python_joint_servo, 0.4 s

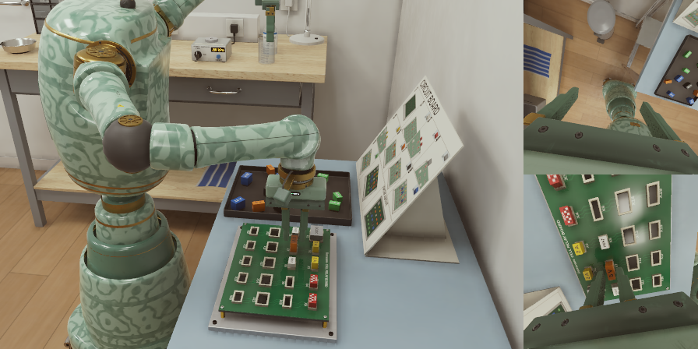R joints 87 68 -83 91 -128 104 85, 494 -438 71, 0 -1 -100, -100 8 0, 21. L joints 135 46 -98 107 163 -124 105, 428 211 317, 0 0 -100, 0 -100 0, 110. Torso joints 296. Base. Camera 460 -1265 654, -3 88 -48, 100 4 0
right.servo_j([1.523, 1.190, -1.447, 1.589, -2.226, 1.820, 1.477])
right.gripper.move(0.021)
left.servo_j([2.356, 0.801, -1.713, 1.860, 2.839, -2.172, 1.834])
left.gripper.move(0.110)
torso.move(0.296)
base.move(0.000, 0.000, 0.000)

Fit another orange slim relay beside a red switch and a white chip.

right.servo_j([1.588, 1.200, -1.484, 1.792, -2.226, 1.871, 1.074])
